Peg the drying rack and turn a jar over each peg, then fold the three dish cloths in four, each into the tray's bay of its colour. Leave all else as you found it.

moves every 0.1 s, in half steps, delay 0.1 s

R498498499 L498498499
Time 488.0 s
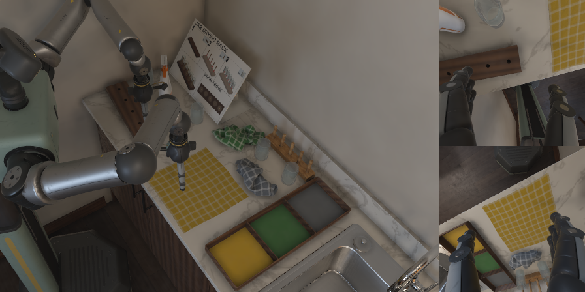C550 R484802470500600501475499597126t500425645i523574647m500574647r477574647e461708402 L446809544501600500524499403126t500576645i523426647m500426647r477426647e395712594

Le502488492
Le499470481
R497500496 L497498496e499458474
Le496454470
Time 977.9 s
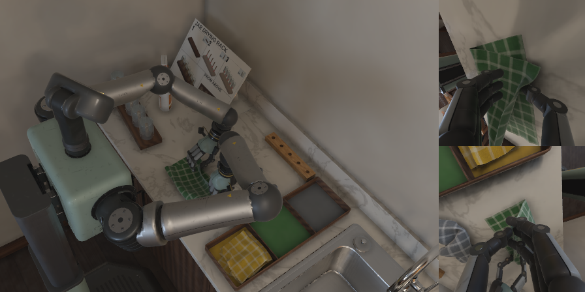C550 R522826462491599504407493464000t500493646i523499645m500508649r477497645e539726391 L500848511459586470581550531030t500524645i523477647m500477647r477477647e463747522

L493500501501500498500
L492500502503502495500
L491500504508502491500
L491500504510502487500
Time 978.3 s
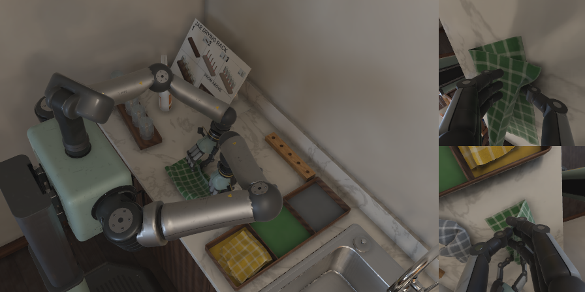C550 R522826462491599504407493464000t500493646i523499645m500508649r477497645e539726391 L500849511461588472583547531030t500524645i523477647m500477647r477477647e462746524

L490502506511502485500
L492502507511502485500
L493500505510502487500
L494500503508502486500
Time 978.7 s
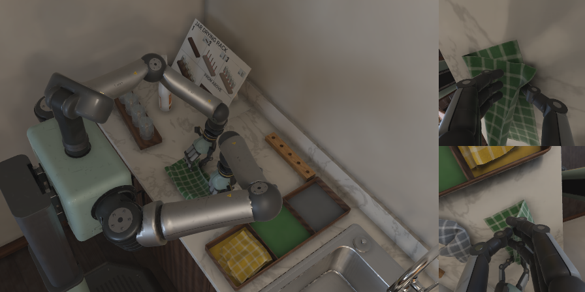C550 R521826462491599504407493464000t500493646i523499645m500508649r477497645e539726391 L499849513470593480587535534030t500524645i523477647m500477647r477477647e456743532

L494500503507502488500
L493500505508502491500
L494500503507500492500
L496500500503500495500
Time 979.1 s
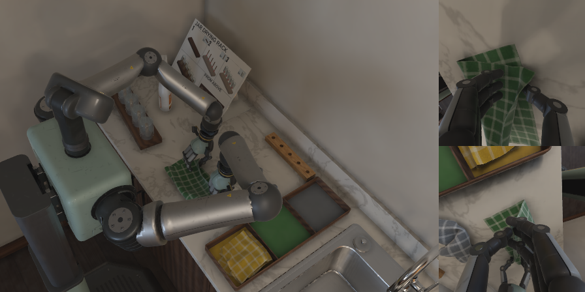C550 R522826462491599504407493464000t500493646i523499645m500508649r477497645e539726391 L498850514477596486590526534030t500524645i523477647m500477647r477477647e451741537

hold
L498498499501500498500
hold
L497498501
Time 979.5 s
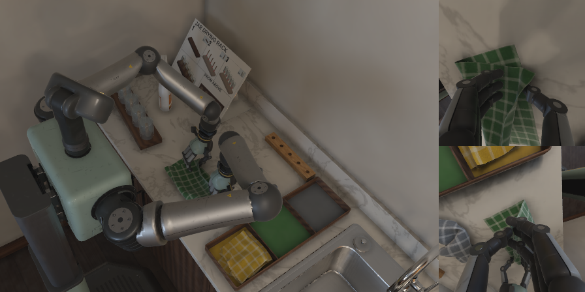C550 R522826462491599504407493464000t500493646i523499645m500508649r477497645e539726391 L498850514479597487591524535030t500524645i523477647m500477647r477477647e450740538

hold
hold
hold
L498500499
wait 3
Lt500497500i500504500m500504500r500504500
Lt500496500i500506500m500505500r500505500
Lt500496500m500505500r500505500
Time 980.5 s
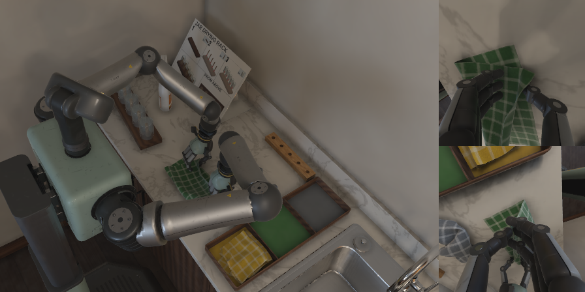C550 R522826462491599504407493464000t500493646i523499645m500508649r477497645e539726391 L498850514479597487591524535027t500523645i523479647m500478647r477479647e450740538

Lt500496500i500506500m500505500r500505500
Lt500496500i500506500m500505500r500505500
Lt500496501i500506500m500505500r500505500
Lt500496501i500506500m500505500r500505500
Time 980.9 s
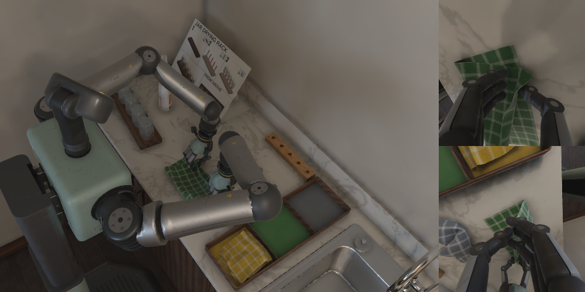C550 R522826462491599504407493464000t500493646i523499645m500508649r477497645e539726391 L498850514479597487591524535017t500519645i523486647m500484647r477484647e450740539

Lt500495500i500506500m500505500r500505500
Lt500494500i500506500m500505500r500505500
Lt500494500i500506500m500506500r500505500
Lt500494500i500506500m500506500r500505500
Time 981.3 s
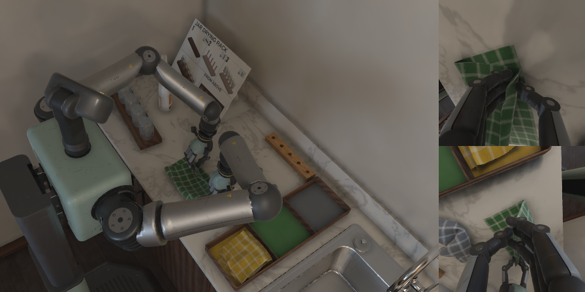C550 R522826462491599504407493464000t500493646i523499645m500508649r477497645e539726391 L498850514479597487591524535007t500514645i523492647m500490647r477490647e450740538

Lt500494500i500506500m500506500r500506500
Lt500494500m500506500r500506500
Lt500493499i500504499m500507499r500506499
Lt500492499i500502499
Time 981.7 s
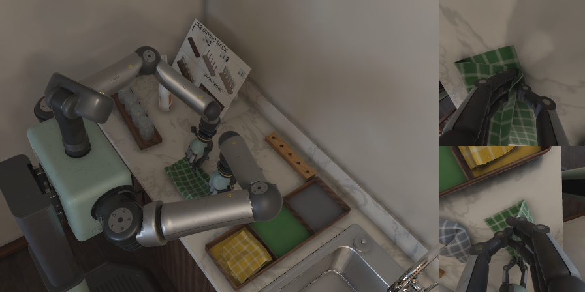C550 R522826462491599504407493464000t500493646i523499645m500508649r477497645e539726391 L498850514479597487591524535000t500510646i523498647m500493648r477496647e450740538

Lt500494497i500503499m500506497r500502499
Lt500491496i500504499m500508497r500503499
Lt500489494i500504498m500510495r500504498
Lt500489495m500510496r500503499
L499500502
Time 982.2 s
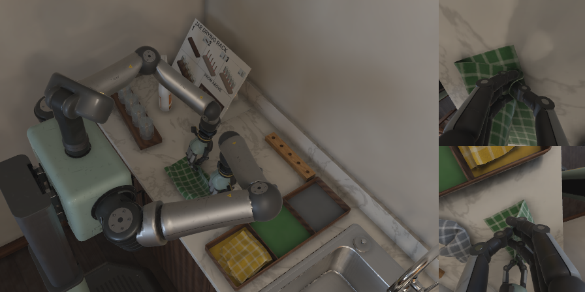C550 R522826462491599504407493464000t500493646i523499645m500508649r477497645e539726391 L498850514479597487591524535000t500508646i523502646m500492649r477500646e450740538

hold
hold
L498500499
L500500500
hold
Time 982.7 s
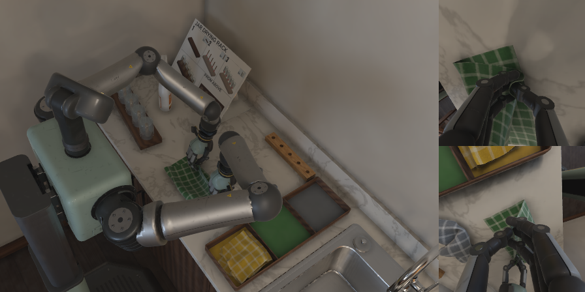C550 R522826462491599504407493464000t500493646i523499645m500508649r477497645e539726391 L498850514479597487591524535000t500508646i523503645m500492649r477502645e450741538

hold
L497500501
hold
L500502500
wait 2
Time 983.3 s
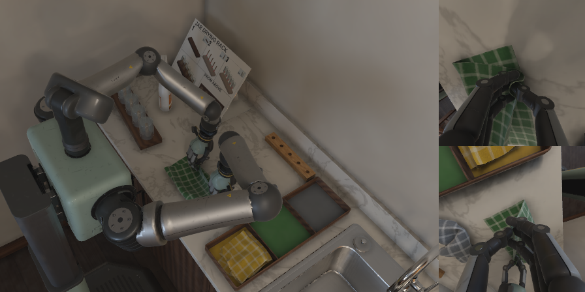C550 R522826462491599504407493464000t500493646i523499645m500508649r477497645e539726391 L499851515479597487591524535000t500507646i523503645m500492649r477502645e451741538

hold
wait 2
R497498498500498500500 L493492501501498498500
R494498499500496500500 L486482501502494497500
R490498497501492498500 L478468502503490495500
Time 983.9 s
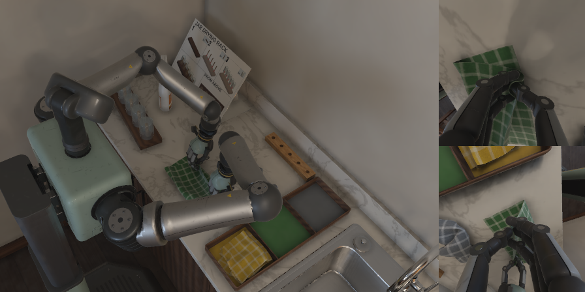C550 R521826462490599504407493464000t500493646i523499645m500508649r477497645e539726391 L498850515480597487590523536000t500507646i523503645m500492649r477502645e450740539

R488496498501490498500 L473460503503488495500
R486496497500488500500 L470456499506488494500
R489496496500488500500 L470458497506488494500
R490498494500488500500 L466460495503486495500
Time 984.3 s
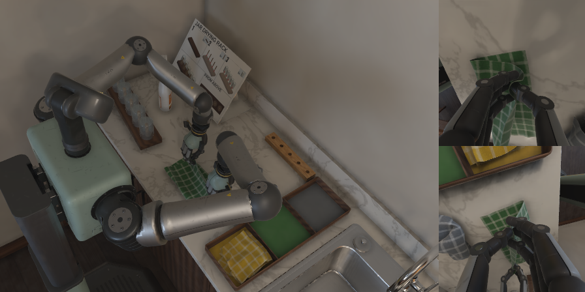C550 R519825461491599504410493456000t500493646i523499645m500508649r477497645e539726391 L493841515486598489588518544000t500507646i523503645m500492649r477502645e443735545

R490498494500490500500 L465462492503486495500
R487496495500490500500 L465464489503488495500
R487494495500490500500 L463466488503488495500
R488496493500488500500 L460468485502490497500
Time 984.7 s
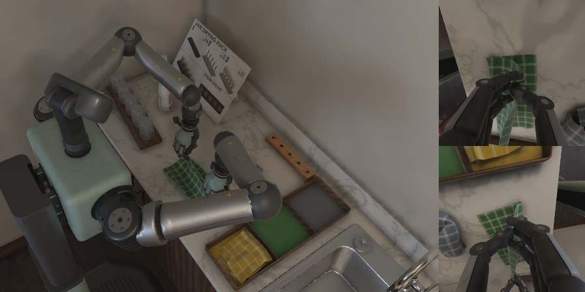C550 R517825460490599503414493449000t500493646i523499645m500508649r477496645e539725391 L486833513491599490584513553000t500507646i523503645m500492649r477502645e434731550

R486496492498488499500 L461470483504490497500
R484496491498490499500 L462472481502492497500
R486498492500490500500 L462476481502492497500
R488498493500490500500 L464480482502494497500
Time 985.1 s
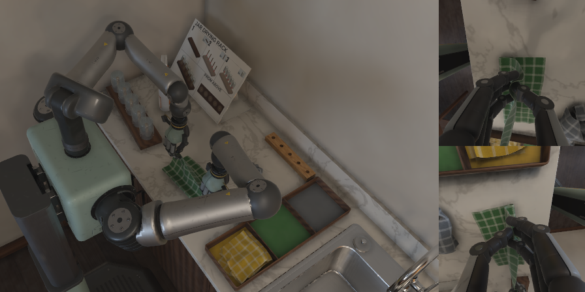C550 R514824459490600501419493442000t500493646i523499645m500508649r477496645e538724392 L478827509495600492580509560000t500507646i523503645m500492649r477502645e426728554

R489498491500492500500 L470484483501496498500
R491498492 L477488487503496499500
R493498496500498500500e499496502 L485490489
R497498498500498500500e498494503 L492494493
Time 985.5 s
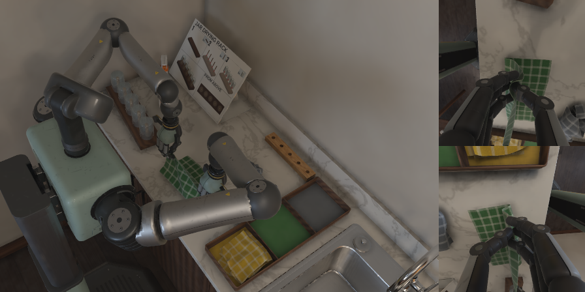C550 R512824457490600501422493438000t500493646i523499645m500508649r477496645e538724391 L473824506497600494578507562000t500507646i523503645m500492649r477502645e422726555

hold
hold
hold
hold
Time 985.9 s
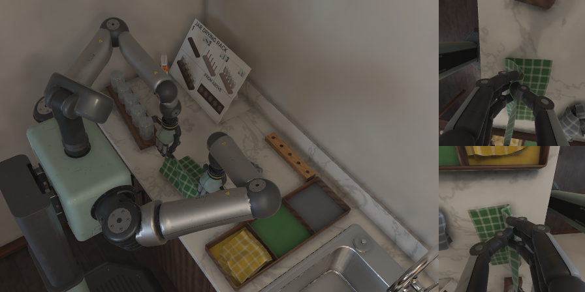C550 R512824457490600501422493438000t500493646i523499645m500508649r477496645e538723391 L472824506497600493578507562000t500507646i523503645m500492649r477502645e422725555

hold
L497500496
hold
L499498497
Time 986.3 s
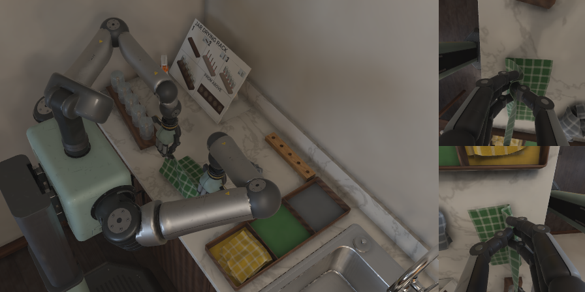C550 R512824457490600501422493438000t500493646i523499645m500508649r477496645e538723391 L472824506496600493578507562000t500507646i523503645m500492649r477502645e422725555

hold
hold
hold
R505502503497504501500 L504502505497498501500
R513506510495508502500 L511508509495498504500
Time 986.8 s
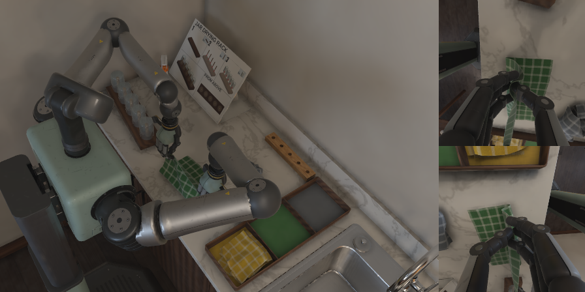C550 R513824457490600501422493438000t500493646i523499645m500508649r477496645e538723391 L472824506496600493578507562000t500507646i523503645m500492649r477502645e422725555

R521512516489514503500 L520514514494498506500
R528516520486518504500 L524516518493498508500
R532516520485520503500 L526520519492496509500
R532516520486522501500 L526520519492496509500
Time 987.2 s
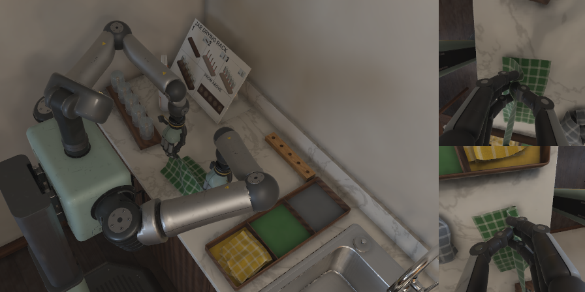C550 R518827461487599493416486448000t500493645i523499645m500508649r477496645e538725398 L477827509491599488576514563000t500507646i523503645m500492649r477502645e425728555

R529518521486522501500 L522522517492498509500
R527520517487522502500 L522524514492498509500
R525524516487522502500 L520526514493498508500
R523530515489522503500 L519528515493498508500
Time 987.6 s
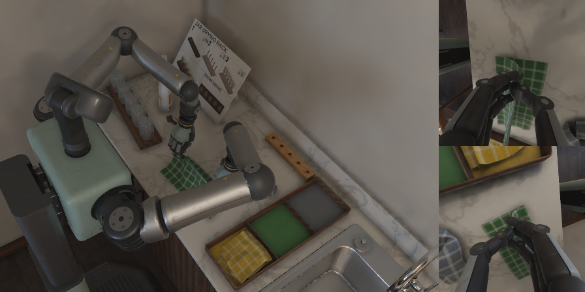C550 R525832465484598485409479465000t500493645i523499645m500508650r477496645e537729408 L483833513484597482573524564000t500507646i523503645m500492649r477502645e430732553

R522532514489522503500 L518530513494498506500
R522532514489522503500 L516532512494498506500
R518530513489520503500 L515532511494500506500
R516532512489520503500 L512532511494500506500
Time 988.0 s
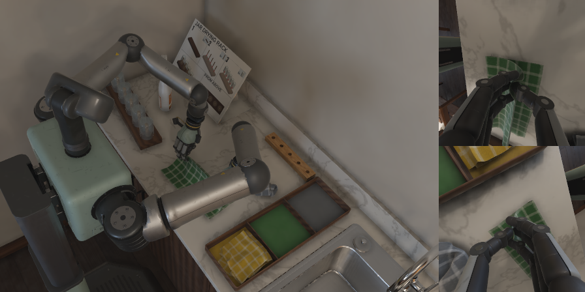C550 R530839469478595480405474483000t500494645i523499645m500509650r477496645e535735417 L487840516479595477571531563000t500507646i523503645m500492649r477502645e435737550

R513532510492516502500 L511528509497498505500
R510528506493512501500 L508526507498498503500
R507522504494510499500 L507522504498500503500
R505518503496508500500 L505516503
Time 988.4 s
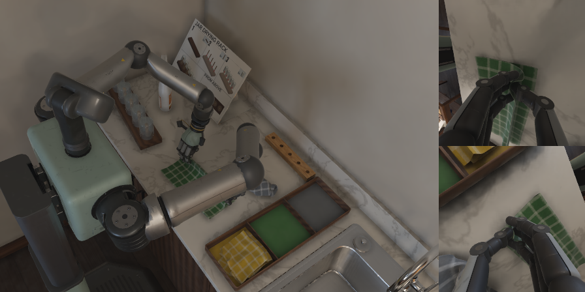C550 R533846471473593476404472496000t500494645i523499645m500509650r477496645e532742424 L489846518476593474569536562000t500507646i523503645m500492649r477501645e440742548

R503514502497506501500 L503512502499500502500
R502510501498504499500 L499510502
hold
R499500497 L498498499
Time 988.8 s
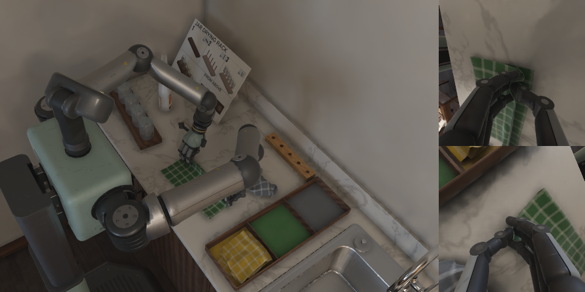C550 R534849472472593475404472500000t500494645i523499645m500509650r477496645e531745428 L490849519474593473569537562000t500507646i523503645m500492649r477501645e443745546

hold
hold
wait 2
R501498498t500506496i500502500m500490495r500502500
R504498497t500498498i500509501m500498496r500510501
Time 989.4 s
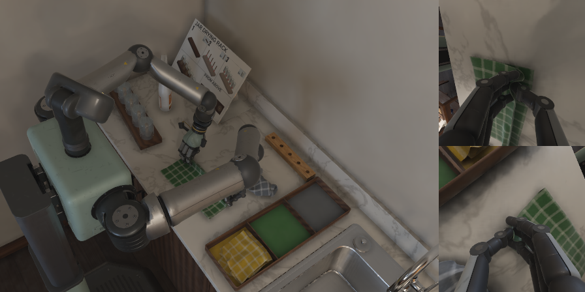C550 R534849472473593475404472500000t500494645i523499645m500509650r477496645e531745428 L490849519474593473569537562000t500507646i523503645m500492649r477501645e443745546

R506498497t500489500i500516502m500507498r500514501
R509500496500502500500t500486501i500516502m500509498r500519502
R511500497t500486501i500512501m500509498r500516501
R511498497t500492500m500506499r500510501
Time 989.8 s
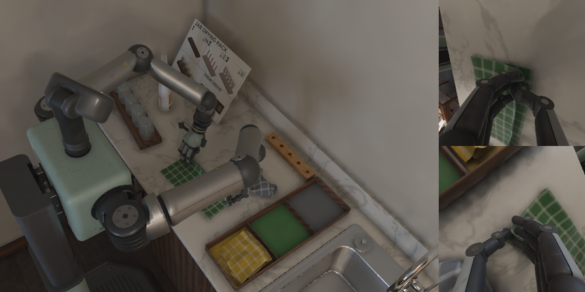C550 R536849471473593475404472501008t500487645i523512647m500513647r477508646e531746428 L490849519474593473569537562000t500507646i523503645m500492649r477501645e443745546

R511498497t500497500m500502500
R509498496
R509498496
R512498495
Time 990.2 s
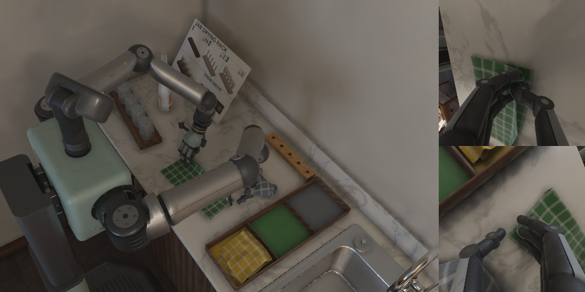C550 R539849471472593475404472501021t500480645i523518647m500518647r477518647e530746429 L490849519474593473569537562000t500507646i523503645m500492649r477502645e443745546

R513494489
R516490484
R516484479
R516482479
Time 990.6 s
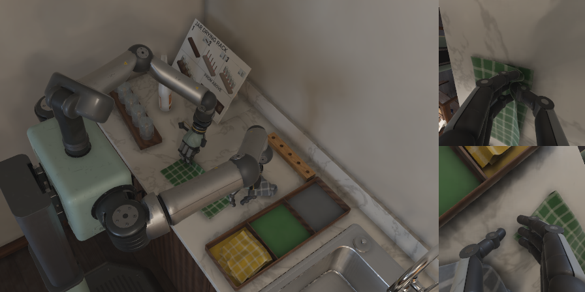C550 R542848470472593475404472501020t500480645i523518647m500518647r477518647e530745429 L490849519474593473569537562000t500507646i523503645m500492649r477502645e443745546

R515482481
R514482483e496484503
R510480487e496486503 Le506496497
R505482487
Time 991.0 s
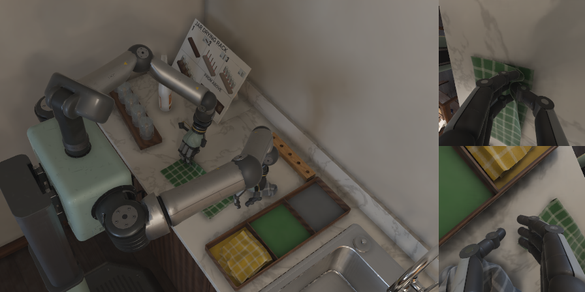C550 R546845466472593475404472501020t500480645i523518647m500518647r477518647e531742426 L490849519474593473569537562000t500507646i523503645m500492649r477502645e443745546

R503486490
R502490492
hold
hold
